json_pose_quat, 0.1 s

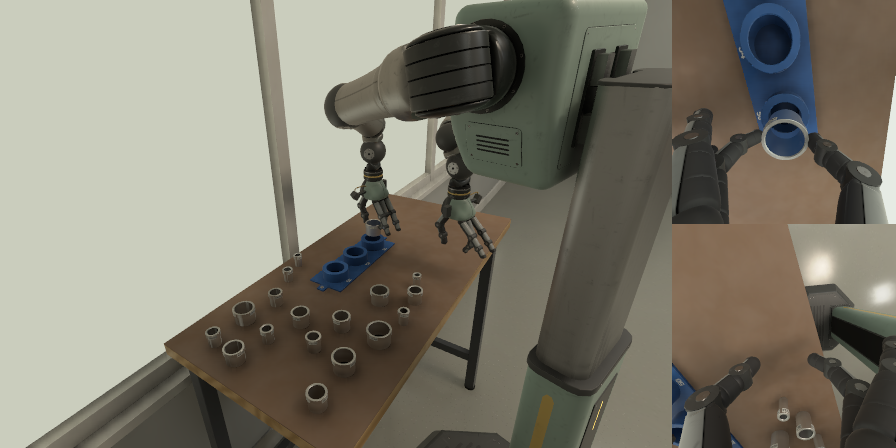R 284 -152 85, -2 0 -100, -100 1 2, 54, tips 0 -37 145, 23 103 129, 0 35 147, -23 103 129. L 541 -75 92, -2 1 -100, 100 0 -2, 48, tips 0 35 145, 23 -85 143, 0 -31 146, -23 -85 143. Base. Camera -272 716 645, 71 -55 -44, -63 -77 -5
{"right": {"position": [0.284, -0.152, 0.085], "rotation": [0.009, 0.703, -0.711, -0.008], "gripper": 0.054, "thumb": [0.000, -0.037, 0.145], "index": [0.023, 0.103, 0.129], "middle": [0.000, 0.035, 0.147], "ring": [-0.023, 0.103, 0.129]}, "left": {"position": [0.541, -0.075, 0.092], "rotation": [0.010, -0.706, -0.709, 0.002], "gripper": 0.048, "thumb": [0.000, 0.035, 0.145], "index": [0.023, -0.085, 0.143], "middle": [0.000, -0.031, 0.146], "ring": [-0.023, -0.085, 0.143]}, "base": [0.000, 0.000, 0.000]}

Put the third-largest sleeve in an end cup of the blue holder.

{"right": {"position": [0.283, -0.151, 0.085], "thumb": [0.000, -0.036, 0.145], "index": [0.023, 0.103, 0.128], "ring": [-0.023, 0.103, 0.128]}, "left": {"position": [0.541, -0.074, 0.093], "gripper": 0.033, "thumb": [0.000, 0.024, 0.143], "middle": [0.000, -0.015, 0.142]}}
